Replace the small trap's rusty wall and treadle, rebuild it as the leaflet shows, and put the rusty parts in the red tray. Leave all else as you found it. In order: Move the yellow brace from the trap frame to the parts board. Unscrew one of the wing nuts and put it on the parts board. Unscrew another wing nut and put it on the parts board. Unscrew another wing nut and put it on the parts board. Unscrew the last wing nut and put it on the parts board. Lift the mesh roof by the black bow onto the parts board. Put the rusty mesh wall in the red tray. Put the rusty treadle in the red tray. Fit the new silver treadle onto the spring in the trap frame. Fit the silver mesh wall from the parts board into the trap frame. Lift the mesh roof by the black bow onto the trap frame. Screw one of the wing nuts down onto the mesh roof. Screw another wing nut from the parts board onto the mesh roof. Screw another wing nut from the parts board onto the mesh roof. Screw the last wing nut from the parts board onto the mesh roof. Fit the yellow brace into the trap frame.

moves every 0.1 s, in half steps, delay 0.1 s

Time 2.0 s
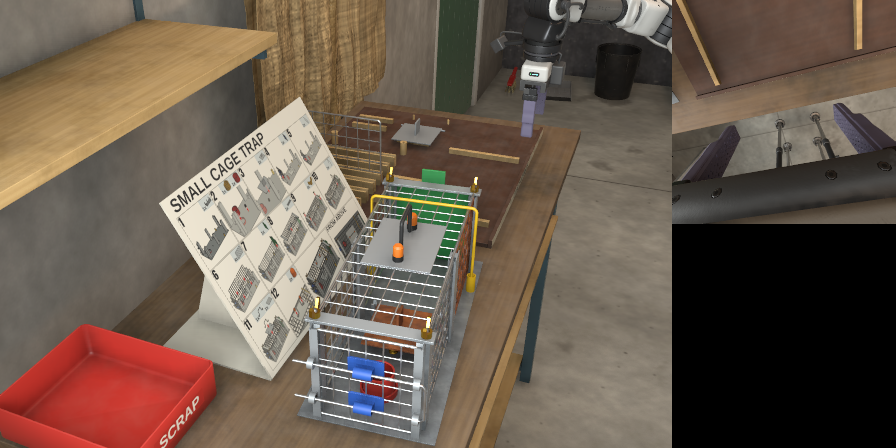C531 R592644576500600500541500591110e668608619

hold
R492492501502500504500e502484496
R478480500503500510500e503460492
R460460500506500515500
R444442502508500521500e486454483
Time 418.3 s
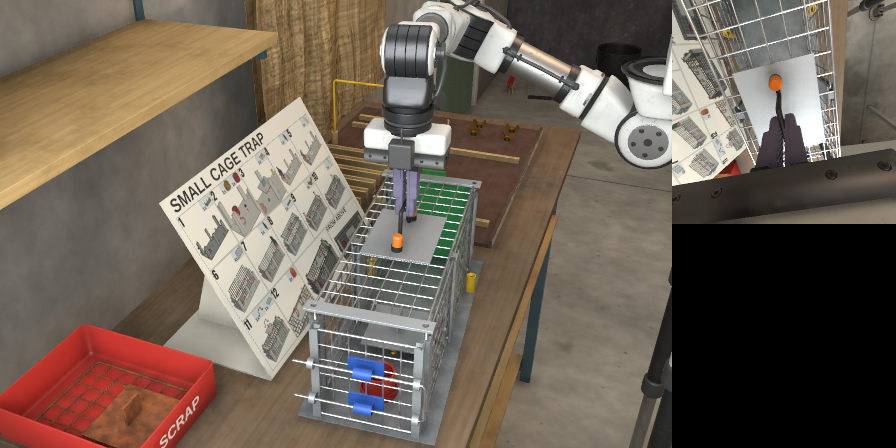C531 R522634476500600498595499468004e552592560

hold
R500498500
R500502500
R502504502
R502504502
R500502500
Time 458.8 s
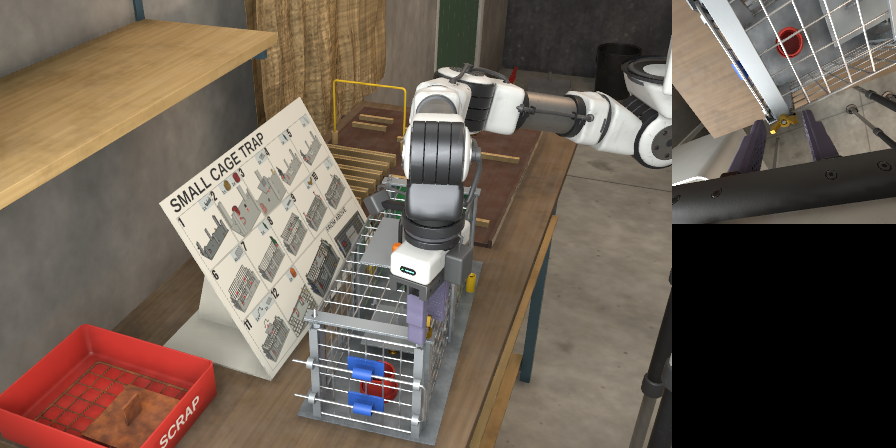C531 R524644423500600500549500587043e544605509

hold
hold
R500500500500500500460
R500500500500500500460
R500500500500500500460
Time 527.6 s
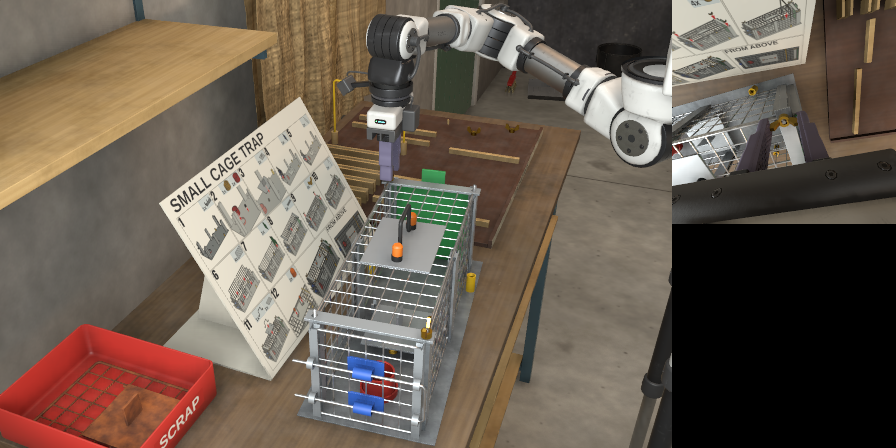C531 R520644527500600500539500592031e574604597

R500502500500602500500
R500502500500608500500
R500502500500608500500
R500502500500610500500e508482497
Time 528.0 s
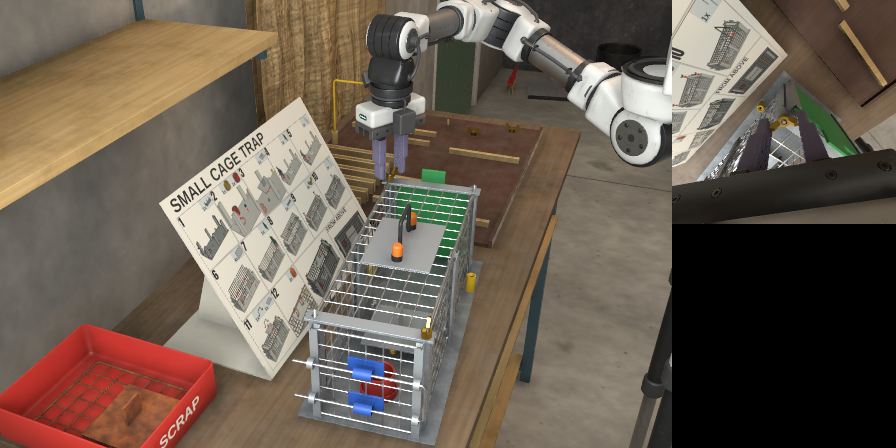C531 R520644527500600500587500549031e576598597

R500502500500610500500
R500502500500610500500e502498500
R500502500500610500500e498502500
R498502500500610498500e500498500
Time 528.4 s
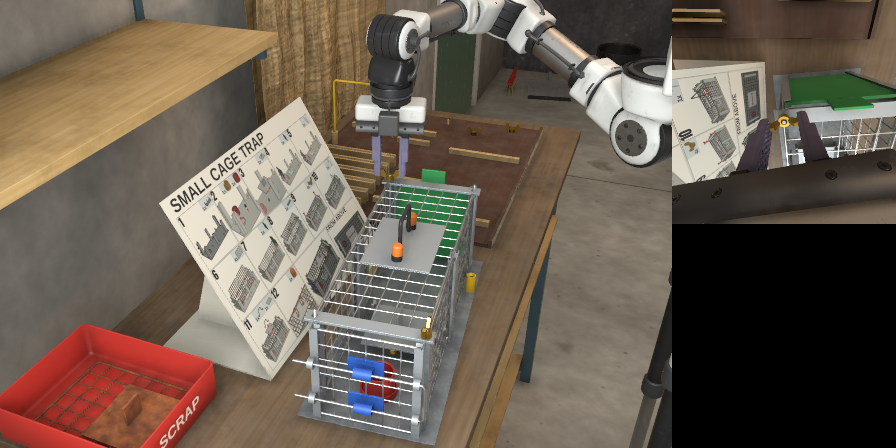C531 R520644527500600500596500474031e578594596

R498502500500608500500e500502500
R498502500500610500500e500502500
R498502500500610500500e496510502
R498500500500610500500
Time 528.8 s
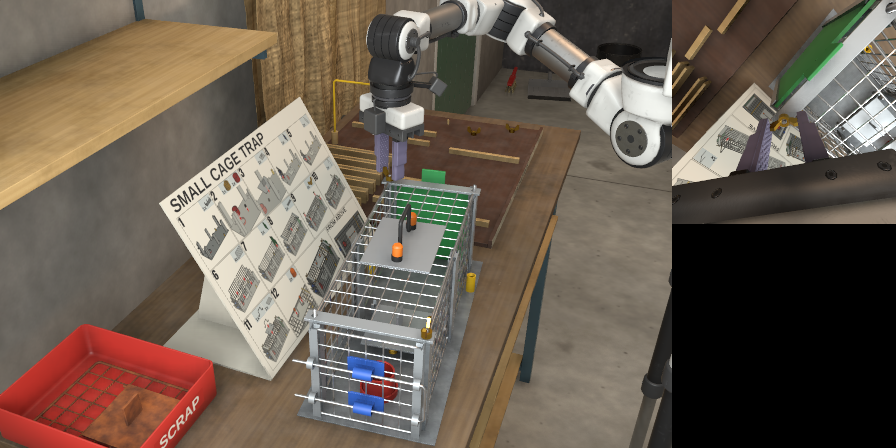C531 R520644527500600500551500414031e578595596

R498500500500602500500e498506500
R498500500500584500500e496510502
R498500500500560500500
R498500500500532500500
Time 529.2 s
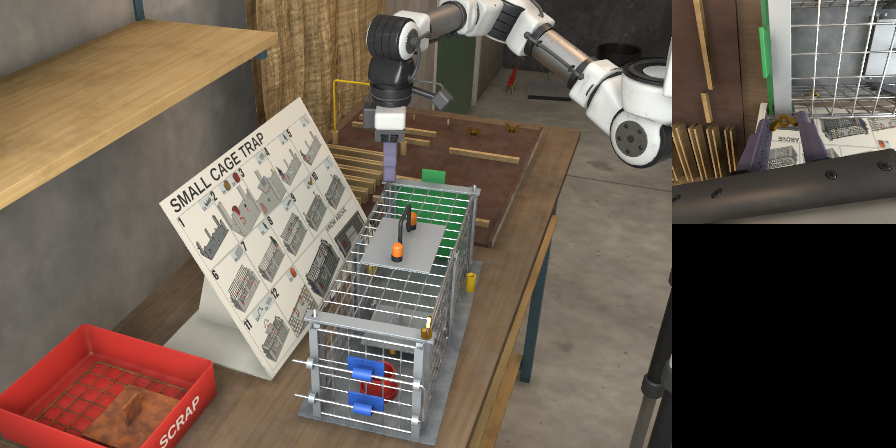C531 R520644527500600500483500401031e577596596

hold
hold
R498500500500498500514
R498500500500498500512
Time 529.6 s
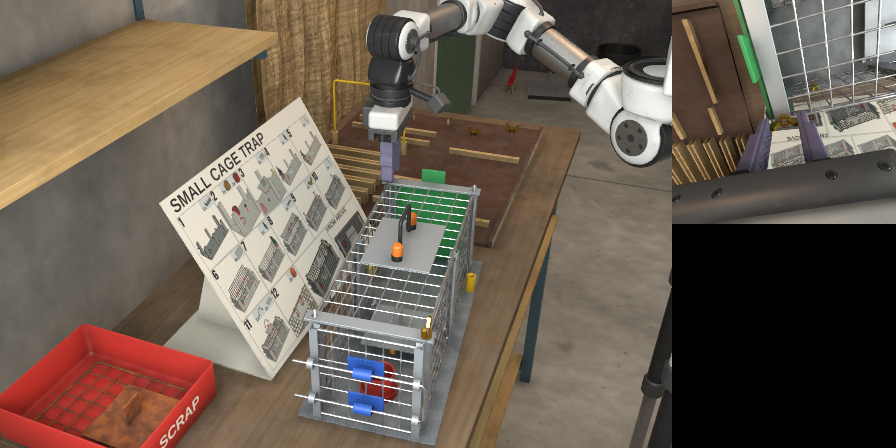C531 R520644527500600500469500405031e578595596

hold
hold
hold
R502500500500482500500
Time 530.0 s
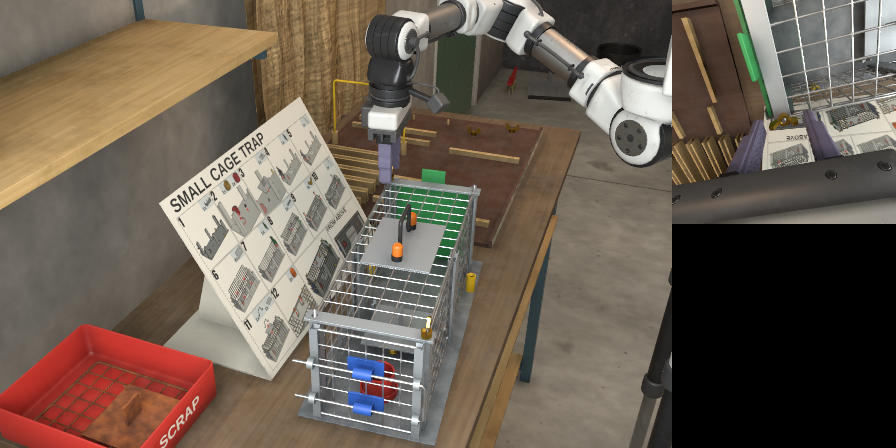C531 R520644527500600500470500405044e577595596

R500500502500456500500
R500502500500428500500
R500502500500406500500
R500500500500394500500
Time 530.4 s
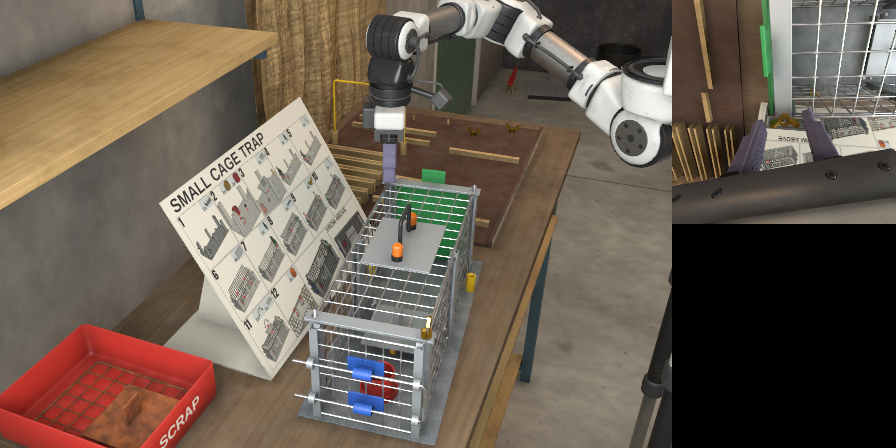C531 R520645527500600500497500400043e576597597

R500500500500390500500
R500500500500390500500e494516501
R502500500500390500500e498506500
R500500500500390500500
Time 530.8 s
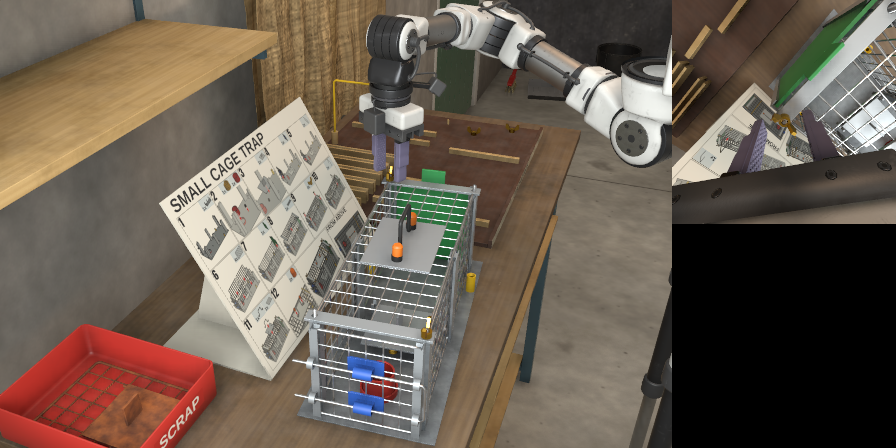C531 R520645527500600500567500426043e574603597

R500500498500390500500e500498500
R500500498500392500500
R500498500500392500500e506488499
R500500500498390500500e502496500
